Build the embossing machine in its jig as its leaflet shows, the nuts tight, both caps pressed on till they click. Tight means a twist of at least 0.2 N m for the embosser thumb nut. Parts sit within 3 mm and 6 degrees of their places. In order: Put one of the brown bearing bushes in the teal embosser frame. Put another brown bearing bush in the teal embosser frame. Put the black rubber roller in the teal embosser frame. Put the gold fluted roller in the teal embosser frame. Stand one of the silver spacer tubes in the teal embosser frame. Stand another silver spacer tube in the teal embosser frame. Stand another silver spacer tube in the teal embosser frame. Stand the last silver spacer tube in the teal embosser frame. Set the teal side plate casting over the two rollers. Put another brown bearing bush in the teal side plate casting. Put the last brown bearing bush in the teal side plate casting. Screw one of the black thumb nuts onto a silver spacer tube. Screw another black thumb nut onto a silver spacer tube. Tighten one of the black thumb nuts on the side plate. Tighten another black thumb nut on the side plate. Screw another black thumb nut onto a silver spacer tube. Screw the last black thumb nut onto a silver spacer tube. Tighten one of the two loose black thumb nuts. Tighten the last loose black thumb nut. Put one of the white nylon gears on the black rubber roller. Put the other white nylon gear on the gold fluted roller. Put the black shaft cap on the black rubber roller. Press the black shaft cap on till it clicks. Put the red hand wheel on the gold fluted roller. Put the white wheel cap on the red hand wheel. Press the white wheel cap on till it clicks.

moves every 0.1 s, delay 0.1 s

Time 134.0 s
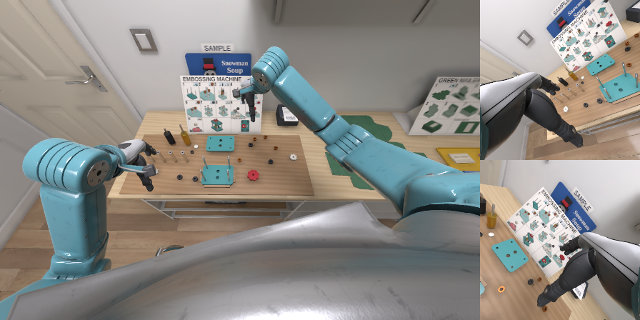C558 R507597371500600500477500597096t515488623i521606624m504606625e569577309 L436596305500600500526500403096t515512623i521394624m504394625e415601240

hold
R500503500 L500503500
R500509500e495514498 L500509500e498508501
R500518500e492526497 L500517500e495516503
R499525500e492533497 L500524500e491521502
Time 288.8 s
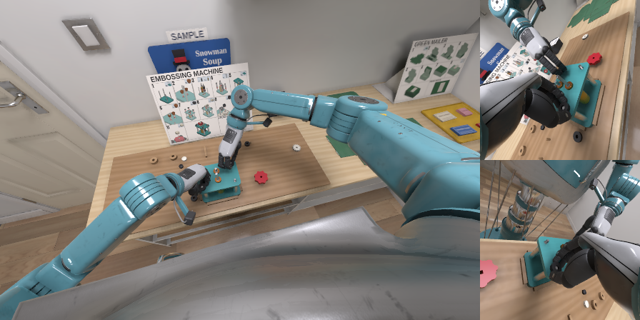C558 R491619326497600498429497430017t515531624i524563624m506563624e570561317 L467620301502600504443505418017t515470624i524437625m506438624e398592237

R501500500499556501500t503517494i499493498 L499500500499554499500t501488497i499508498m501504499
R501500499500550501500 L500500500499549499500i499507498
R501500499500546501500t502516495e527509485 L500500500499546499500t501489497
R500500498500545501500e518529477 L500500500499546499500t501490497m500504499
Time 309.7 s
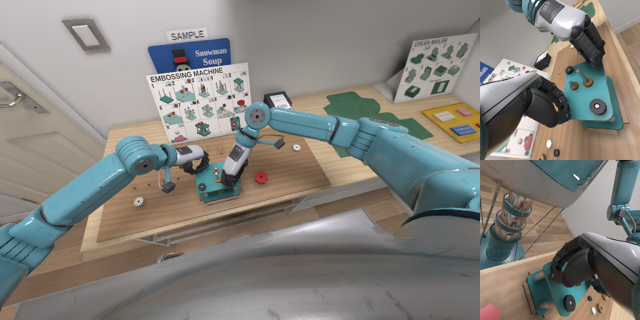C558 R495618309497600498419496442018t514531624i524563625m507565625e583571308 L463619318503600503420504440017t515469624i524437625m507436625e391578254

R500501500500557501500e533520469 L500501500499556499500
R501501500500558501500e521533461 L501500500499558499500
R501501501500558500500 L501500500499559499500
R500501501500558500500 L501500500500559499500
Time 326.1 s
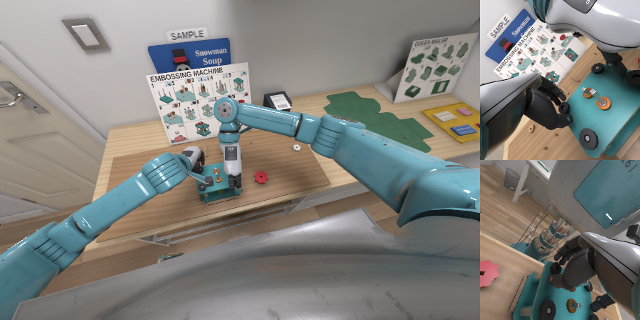C558 R495619309500600495500495400032t515523624i524570625m506571625e556571313 L464619318501600506503506400032t515477625i524429626m506430625e402588253

hold
Rt500506500i500497500m500495500 Lt500494500i500507500m500505500
hold
Rt500506500i500496500m500495500 L500501500500501500500i500507500m500505500
R500500500500501500500t500504500i500497500m500495500 Lt500498499i500503499m500501499
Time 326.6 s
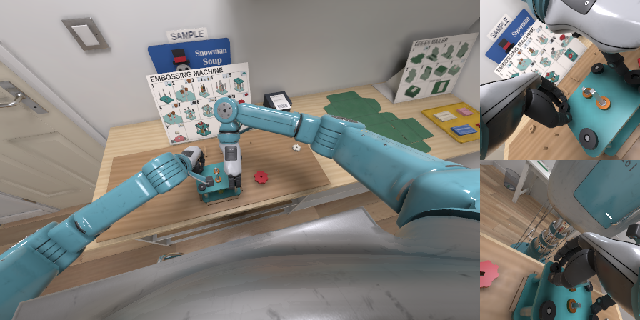C558 R495619309500600495500495400024t515528625i524567625m506566625e557571313 L464619318501600506502506400022t515472625i524435626m506435625e402588253

Rt500499500i500496500 Lt500491497i499506498m500504498
R500500500500505500500t500499500m501500500 L500500499500505500500t501485495i499508497m500506497
R501500500500524500500t500507498i499499500m500497499 L500500500500524500500t501482494i498510497m500508497
R501501500500544500500t501519494i499495498m500492496 L500500500499545501500t502480494i498512496m500509497
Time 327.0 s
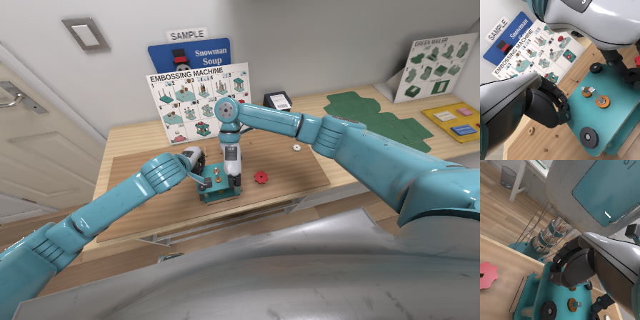C558 R495619309499600495486495401021t515528625i524564625m507564625e560572312 L464619317501600505488506401018t516469623i524436625m506436624e399586252

R501500500500554500500t503525491i498491497m499488495 L500500500499554500500t502479493i498512496m500509497
R501500500500555501500t503523492 L500500499500555499500i498512496
R501500499500553501500 L500500500500552499500t502480493
R500500499500550501500t503520493 L500500500500550499500t501482494i498510497m500508497
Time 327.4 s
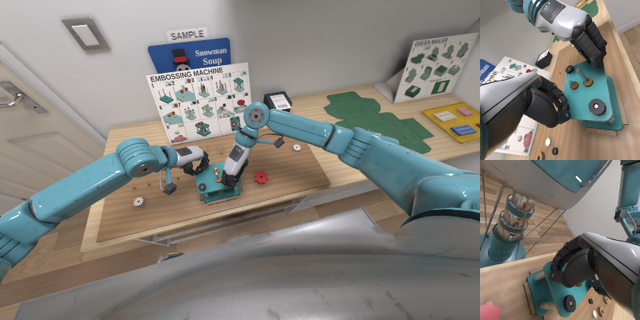C558 R495619309496600497422496438017t515531624i523563625m506563625e580577305 L463619318504600503423505436017t516469624i524437625m506437624e388572255

R500500499500550501500t502519494m500490496 L500500500499550499500t501483494m500507497
R500500499500551500500t502518494 L501500501499551499500t501484494i499509497
R500500499500553500500t502517495i499493498m500491497 L501500500500554499500t501485495m500506497
R500501499500556500500 L502500500500557499500i499508497m500505498e536491538
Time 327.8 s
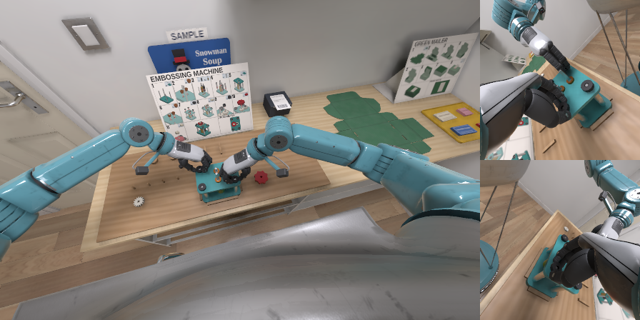C558 R495619309496600501400496506017t515531624i523563625m506563625e591581295 L463619318505600499400505503017t516469623i524437625m506437624e394567267

R500501499500558501500t502516495m500492497 L502500500500558500500
R500500500500559501500t502515495i499494498 L502500499500559500500t501483495m500506498e550485540
R500500501500559500500t502515496 L502500499500560500500
R500501501501560500500t501514496 L502500499500560501500t500482494i498508498
